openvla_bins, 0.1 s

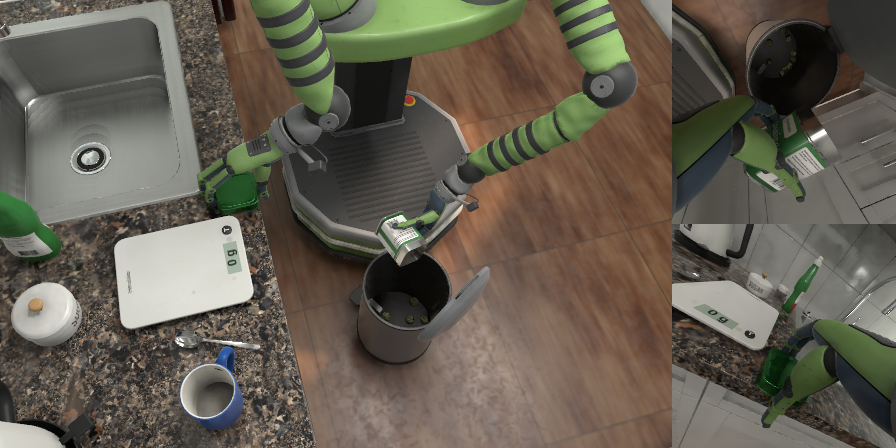R -180 -53 1086, -31 53 79, -91 6 -40, 87, tips 15 -10 146, 23 92 144, 6 92 144. L 157 27 1496, -87 46 -19, -7 -48 -87, 81, tips 15 8 144, 23 -88 144, 6 -88 145. Camera 1837, 1 -48 -88

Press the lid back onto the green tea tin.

128 128 128 128 128 128 144 128 128 128 128 127 127 128 128 128 124 123 120 116 137 130 143 128 128 128 128 128 128 128 128 128
